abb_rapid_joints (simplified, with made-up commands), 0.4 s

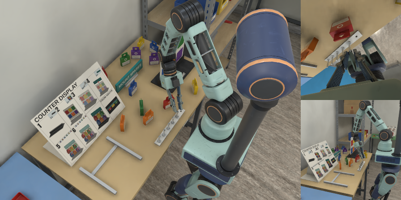R joints 16 36 -11 124 11 51 -6, 263 -100 905, -43 25 -87, -50 -87 0, 22. Torso joints 416. Base. Camera -75 672 2018, 34 -52 -79, -84 -55 0
MoveAbsJ [15.7,36.2,-11.4,123.8,10.7,51.1,-5.8], v10, fine, tool0;
g_MoveTo 21.6;
Set_torso [415.8];
Set_base [0.0,0.0,0.0];

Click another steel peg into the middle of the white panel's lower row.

MoveAbsJ [16.2,39.3,-10.7,123.2,11.6,48.6,-6.4], v40, fine, tool0;
Set_base [0.0,0.1,0.0];
